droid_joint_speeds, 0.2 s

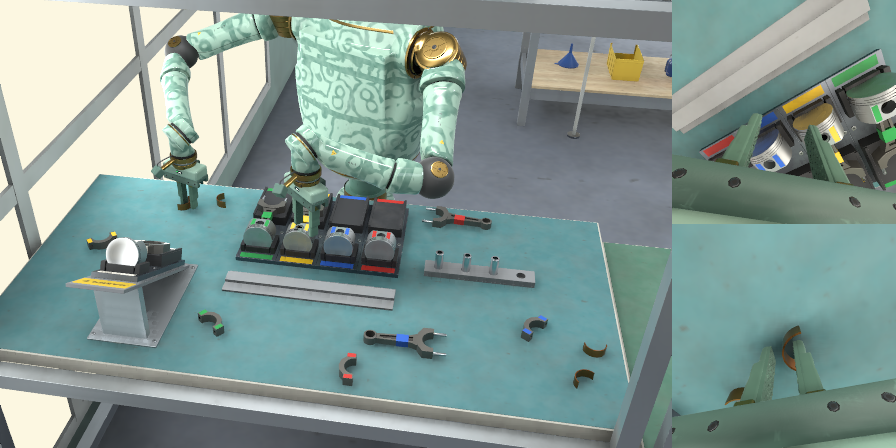R joints 67 49 -91 97 93 -84 -115, 435 -267 19, 0 0 -100, 18 -98 0, 22. L joints 54 31 -55 105 110 -136 95, 441 155 135, 1 -1 -100, -25 -97 1, 50. Torso joints 399. Base. Camera 1541 1127 1152, -64 -51 -57, -63 78 1

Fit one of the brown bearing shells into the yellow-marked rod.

[0.00, 0.00, 0.00, 0.01, 0.01, -0.01, 0.01, 1.00, 0.00, 0.00, 0.00, 0.00, 0.00, 0.00, 0.00, 0.55, 0.000, 0.000, 0.000, 0.00]
